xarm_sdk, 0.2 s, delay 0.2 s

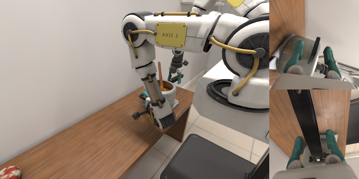R 402 -219 109, 0 0 -100, -100 0 0, 54. L 400 80 111, 85 -49 -18, 16 -9 98, 49. Camera 54 533 488, 59 -64 -49, -74 -67 -1
right.set_servo_cartesian([401.9, -219.5, 108.6, -180.0, -0.2, -90.2])
right.set_gripper_position(639)
left.set_servo_cartesian([400.0, 80.3, 111.1, 100.4, 0.2, 60.3])
left.set_gripper_position(582)

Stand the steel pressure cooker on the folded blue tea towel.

right.set_servo_cartesian([401.5, -219.4, 115.1, -180.0, -0.2, -90.2])
left.set_servo_cartesian([394.4, 83.5, 112.5, 100.2, 0.1, 60.3])
left.set_gripper_position(590)
